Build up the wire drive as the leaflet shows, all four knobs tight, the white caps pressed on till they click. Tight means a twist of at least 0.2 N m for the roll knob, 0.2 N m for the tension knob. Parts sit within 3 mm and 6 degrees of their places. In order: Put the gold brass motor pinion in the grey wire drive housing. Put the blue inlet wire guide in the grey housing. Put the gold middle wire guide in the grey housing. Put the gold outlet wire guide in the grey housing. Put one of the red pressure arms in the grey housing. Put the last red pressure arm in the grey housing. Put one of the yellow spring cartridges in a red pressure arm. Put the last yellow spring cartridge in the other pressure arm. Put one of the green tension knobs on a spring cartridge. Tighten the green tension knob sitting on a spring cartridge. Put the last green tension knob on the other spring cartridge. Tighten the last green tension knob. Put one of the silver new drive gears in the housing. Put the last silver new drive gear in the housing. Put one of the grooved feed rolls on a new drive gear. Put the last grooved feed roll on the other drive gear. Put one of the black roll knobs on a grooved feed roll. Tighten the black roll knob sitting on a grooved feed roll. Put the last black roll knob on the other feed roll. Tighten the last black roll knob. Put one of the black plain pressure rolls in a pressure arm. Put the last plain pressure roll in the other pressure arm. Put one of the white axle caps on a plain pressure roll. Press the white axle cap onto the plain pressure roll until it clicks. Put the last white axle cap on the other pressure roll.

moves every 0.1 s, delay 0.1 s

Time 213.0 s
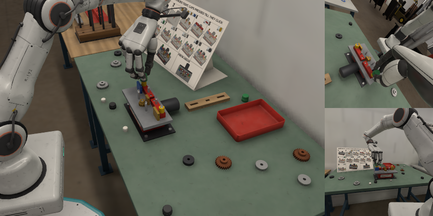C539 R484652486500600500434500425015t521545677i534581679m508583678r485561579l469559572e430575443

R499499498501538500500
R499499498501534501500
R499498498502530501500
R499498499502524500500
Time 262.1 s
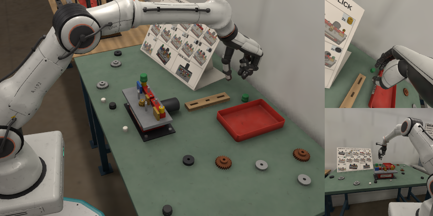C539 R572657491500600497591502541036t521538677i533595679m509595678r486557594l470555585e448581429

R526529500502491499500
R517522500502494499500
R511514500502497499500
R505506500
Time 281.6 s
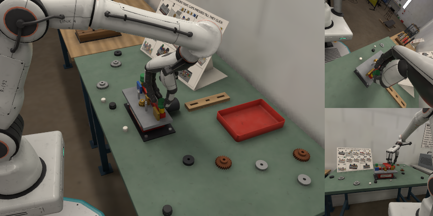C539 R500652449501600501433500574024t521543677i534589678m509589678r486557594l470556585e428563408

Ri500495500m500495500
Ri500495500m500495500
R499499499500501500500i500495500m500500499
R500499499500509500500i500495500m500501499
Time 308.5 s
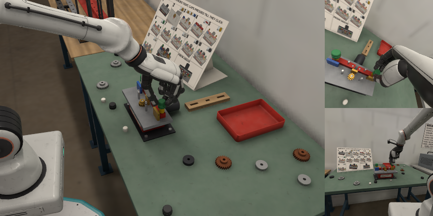C539 R501653449500600499597500524016t522547676i534583678m509585678r486560580l469560572e380555396

R498499498499523500500
R498499498499526500500
R499499499499532500500
R499499499499538501500t500508498m500492497r500501499
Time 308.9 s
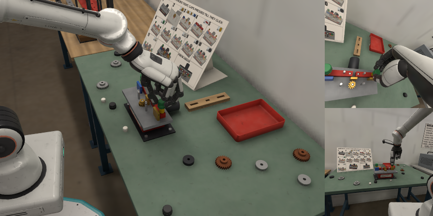C539 R501653449500600500599500489016t523547676i534583678m509585678r486560580l469560572e383555396

R499499498499541501500
R499499499498541501500
R498499499498541501500
R498499499499540501500
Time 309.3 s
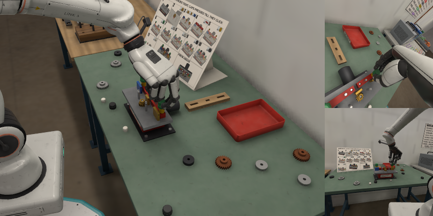C539 R501652448500600500576500435016t523546676i534583678m509585678r486561579l469560572e395554404

R498499498499541502500
R499499498500541502500
R498499499500541501500t498509497m499494497
R498499499500540501500
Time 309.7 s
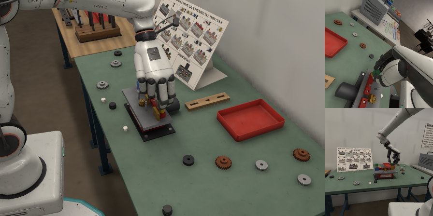C539 R501652448500600500523500403016t523546676i534582678m509584678r486561579l469560572e410558417

R498499499500540502500
R498499499500540502500
R498499499500541501500
R498499499501541501500
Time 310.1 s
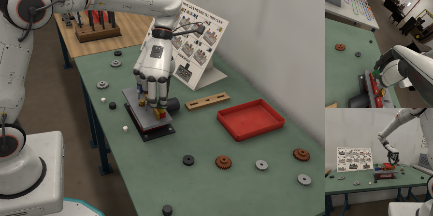C539 R501653448500600500462500408016t523545676i534582678m509583677r486561579l469560572e425565424

R498499499501541501500
R498499500501540501500
R498499500501541501500
R498499499502540500500
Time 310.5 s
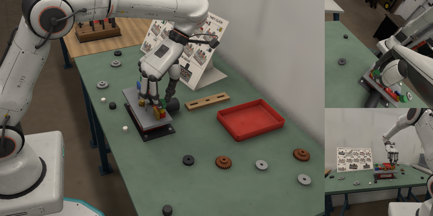C539 R500653448500600500414500448016t522545676i534582678m508583677r486561579l469560572e436570424

R498499500502537500500
R498499500501533500500
R498499500501528500500
R498498500502520500500
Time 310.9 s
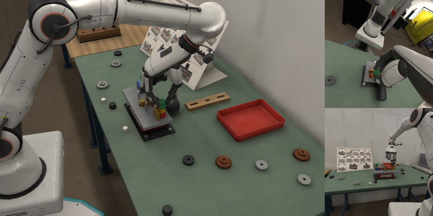C539 R500653448500600500400500503016t522545676i534581678m508583677r486561579l469560572e439571419

R498498500502510499500
hold
Rt499512497i499496499m500496498
R499499500
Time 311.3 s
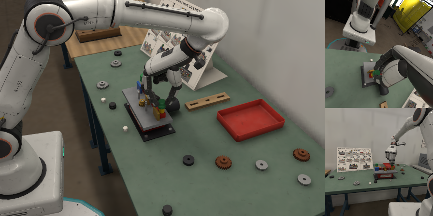C539 R500653448500600500403500523016t522545676i534581678m508583677r486561579l469560572e438569416

Rt499508498i499497499m500497499
Rt500502500i500499500m500499500
Rt500499500i500500499m500501500
Rt500498500i500501500
Rt500498500i500502500m500502500
Rt500498500i500503500m500503500
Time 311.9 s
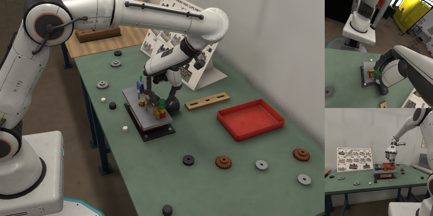C539 R500653449500600501403500522019t522543677i535583678m509584677r486561579l469560572e437569416

R499499499t500494500i500509500m500508500r500499502l500499502
Rt500489500i499515500m500513500r500499505l500498505
Rt500492500r500496506l501496506
Rt500497500r500498508l501498507
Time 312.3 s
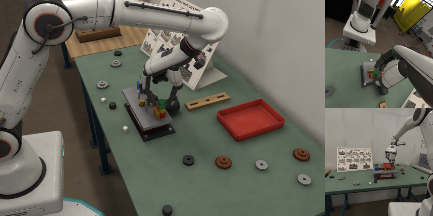C539 R500652449500600501402500522035t522536677i534592678m509593677r486560582l469558574e437569416

Rt500501500r500499505
Rr500500503l500500504
Rr500500503
R499500499r500500503l500500503
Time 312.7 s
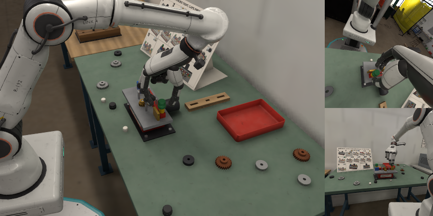C539 R500653449501600501402500522044t522533677i534599678m509599677r486557589l469556581e437569416

R499501499500498500500r500500503l501500502
R499500499500490500500r500500503l501500502
R499499499500480500500
R499499499500470500500
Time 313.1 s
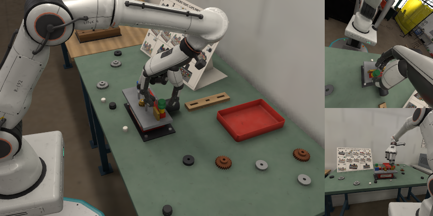C539 R500653448500600501401500515044t522534677i534599678m509599677r486557593l470556584e438569417

R499500500500463500500
R499500500499457500500
R499500499499452500500
R499500499499451500500
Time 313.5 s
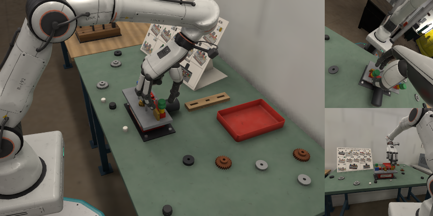C539 R500653448500600503407501462044t522534677i533599678m509599677r486557594l470556585e437570422

R499499499498451500500
R499498500498451499500
R500498499499451499500
R499498499499451499500
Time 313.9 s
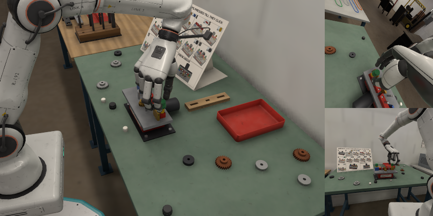C539 R500653448498600501458501409044t522534677i533599678m509599677r486557594l470556585e426565424

R499498499499451499500
R499498499500451499500
R499498499500451499500
R499498500500451499500
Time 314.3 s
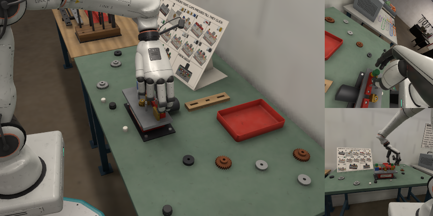C539 R501653448498600500530501405044t522534677i533599678m509599677r486557594l470556585e409558416

R499499500501451499500
R499499499501452499500
R498498499501454498500
R499498499501461498500
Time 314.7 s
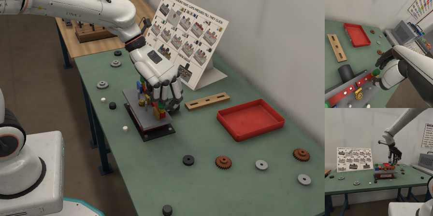C539 R501653448497600498587501451044t522534677i533599678m509599677r486557594l470556585e392554402

R499498499502467499500
R499499499502471499500
R500498499502475499500
R500498498501479499500
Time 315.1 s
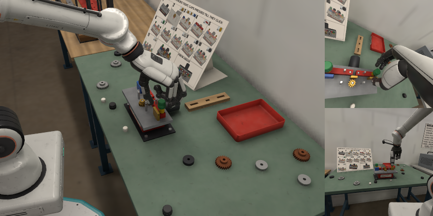C539 R501653449499600498600501503044t522534677i533599678m509599677r486557594l470556585e382555396

R500498498501480499500
R500500499501481499500
R501500499501482500500
R500500499501482500500
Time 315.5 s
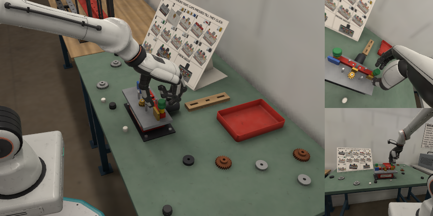C539 R501653449500600498594501533044t522534677i533599678m509599677r486557594l470556585e380555397

R500499499502481500500
R500499499501480500500
R501499499501479500500
R500499500501478500500
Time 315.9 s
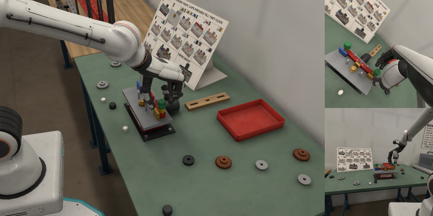C539 R501653449501600498581501559044t522534677i533599678m509599677r486557594l470556585e383555399

R500499500501475500500
R500500499501473501500
R501500499501469501500
R501500499501464501500
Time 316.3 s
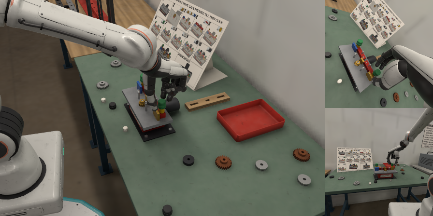C539 R500653449502600498553500585044t522534677i533599678m509599677r486557594l470556585e391554401

R501500499501460501500
R501500499500457502500
R501500499500454502500
R500500500500456502500
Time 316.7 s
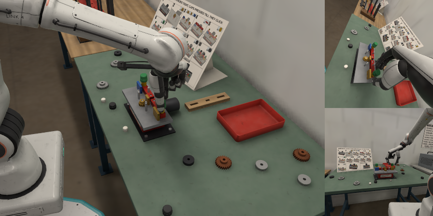C539 R500653449503600500496500600044t522534677i533599678m509599677r486557594l470556585e409556403

R500500500499461502500t500503500i500497500m500498500
R500500500499469502500t500505500i500495500m500496500
R500500499499477502500i500495500
R500500499499488502500t499500500i500499500m500501500
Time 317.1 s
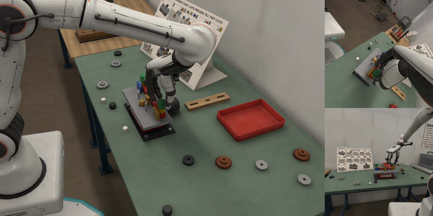C539 R500653449503600502441500581039t522536677i534596678m509597677r486557594l470556585e425562407

Rt500504500i500498500m500499500r500500499l500500499
Rt500502500i500499500m500498500r499500500l500499500
Rt500503500i500498500m500498500r500500499l500500499
Rt500502500i500497500m500499500r500500501l500500501
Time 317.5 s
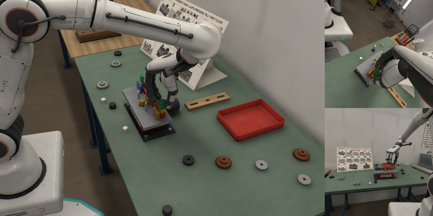C539 R500653449501600501433500574033t522540677i533593678m509595677r486557593l470556584e429563408

Rt500504500i500495500m500496500
Rt500504500i500495500
Rt500504500i500495500m500496500
Rt500504500i500495500m500496500
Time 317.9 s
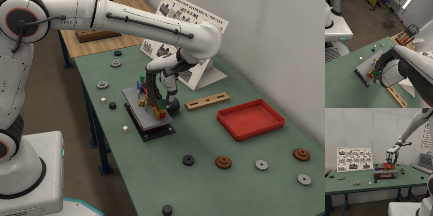C539 R500653449501600501433500574025t522543677i534589678m509591677r486557594l470556585e429563408

Rt500499500i500495500m500496501
Ri500495500m500496501
Ri500499500m500495500
R499499499500501500500m500494500
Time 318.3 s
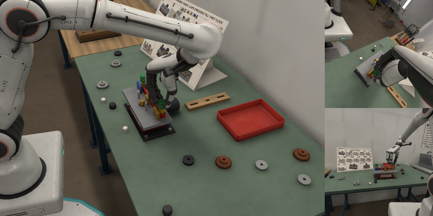C539 R500653449501600501433500574020t522543677i534584679m508586678r486557594l470556585e429563408

R499499499500506500500m500494500
R499500499500513499500t500505499i499496499m500498499r500500499l501500499
R499500498500519499500t500510498i499493498m500497497r500500496l501500496
R499500498500524500500t501514496i499492497m500495496
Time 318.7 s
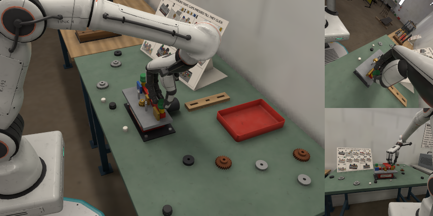C539 R500653449501600500440500580019t521543677i534583678m509583679r486557594l470556585e427562407

R499499499501527500500i499493498r500500496l501500496
R498499499501529499500m500493497r500500496l501501496
R498499499500529498500t503512497r500500496
R498499499500529499500r500501496l500501497
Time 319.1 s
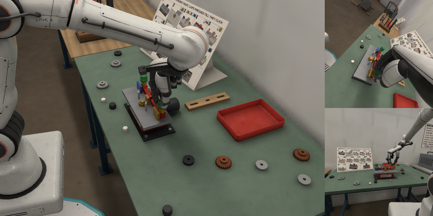C539 R500653449500600500476500597016t520545676i534581678m509584678r486557589l471556580e417558404

R499499498501529499500r500501496l500501497
R499499498501529498500
R498499499500528498500i499493498r500501496l500501497
R498499499500527499500
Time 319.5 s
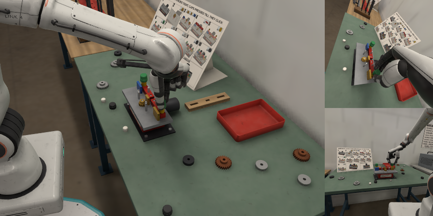C539 R501653449500600500520500598016t521545676i534582678m509584678r486558584l470558576e403555403

R498498499500525499500t504512497r499501497l500501497
R498499499500523499500
R498499499500521499500m499492497r499502498l500501499
R498499499499520499500
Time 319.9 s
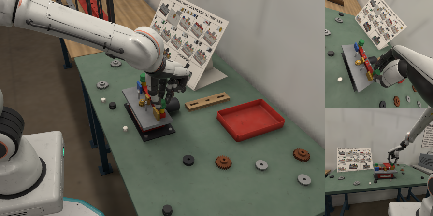C539 R501653449500600500555500584016t521546676i534582678m509584678r486558580l469559573e392554401

R497499499499518499500
R498499498500516499500
R498499499500515499500
R498499499499514500500
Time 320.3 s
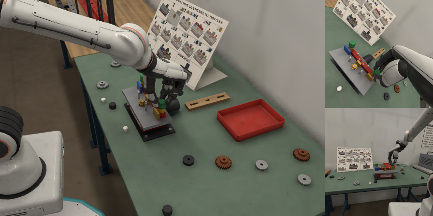C539 R501653449500600500576500566016t522546676i535582679m509584678r485560580l469559572e385554400

R498499499499513500500i498491497r500502499
R498499499499513500500
R498499499500512500500
R499499499500512499500
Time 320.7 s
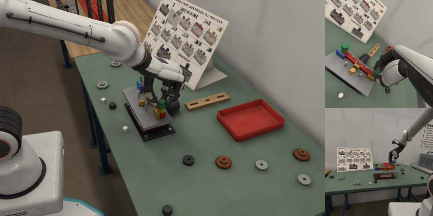C539 R501653449500600499588500548016t522546676i535582679m509584678r486561579l469560572e381555398

R499499499499512500500
R499499499499511500500
R498499499499512500500
R498499499499512500500
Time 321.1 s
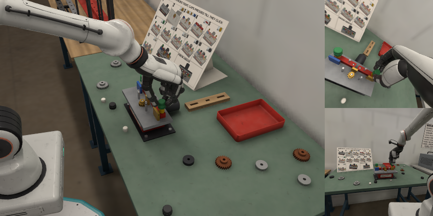C539 R501653449500600499595500532016t522546676i535582679m509584678r486561579l469560572e380555397

R498499499500513500500
R498499499500514500500
R498499500499515500500
R498499500499516501500
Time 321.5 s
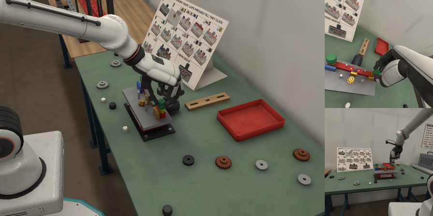C539 R501653449501600500599500513015t522546676i535582679m509584678r486561579l469560572e380555396

R498499499499518501500
R499499499499522500500
R498499499499525500500
R498499499500527500500
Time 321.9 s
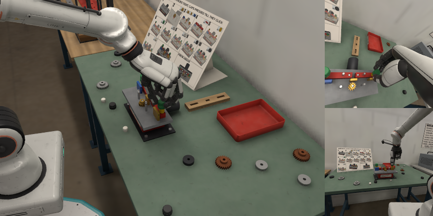C539 R502653448500600499599500484015t522546676i535582679m508584678r486561579l469560572e384555397

R499499499500529501500
R499499499499529501500
R498499500499529501500t501511497i497490496m500494497
R498499500499529501500
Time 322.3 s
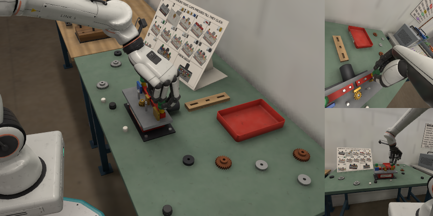C539 R501653448500600500583500445015t523546676i535582679m508583678r486561579l469560572e392554402

R499499500499529501500
R498499500500528501500
R498499499500527501500
R498499499500525501500
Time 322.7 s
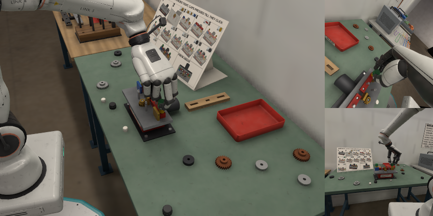C539 R501653448500600500552500415015t523546676i534583678m509583678r486561579l469560572e403556411

R498499500500520501500
R498498500500514501500
R498498499500508501500
hold
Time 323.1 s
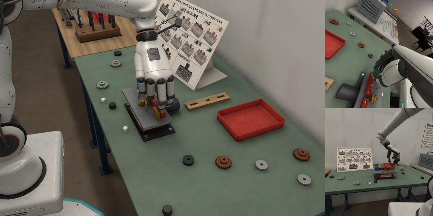C539 R501653448500600500524500403016t523546676i534583678m509583678r486561579l469560572e410558417

hold
R498499499500506501500t500514496i497488496r500500501
R498499499500513501500t501523493i496483494m500489496l500499501
R498498499500517501500t501527491i496481493m499487495
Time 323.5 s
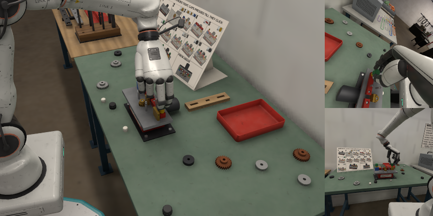C539 R501653448499600500517500401015t523546676i534583678m509583678r486561579l469560572e412559418

R498498499500520500500t502528491
R498499499500520500500t502528490r500500499l501501499
R498499499501520501500m500488494
R498499499501519501500
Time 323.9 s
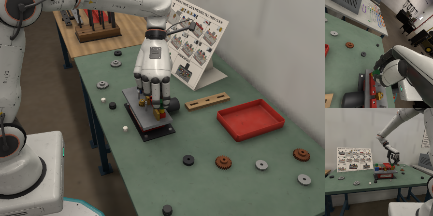C539 R501653448500600500489500401014t523546676i535582678m508582678r486561580l469559573e419562422

R498499499500516501500
R498498499500509501500
hold
R498499499501500500500
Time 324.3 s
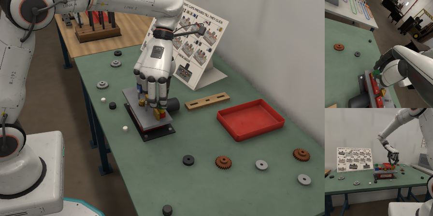C539 R501653448499600500466500406014t523546676i535581678m509582678r486561579l469560572e424564424

hold
hold
R498498499500506500500
R498499499500514500500
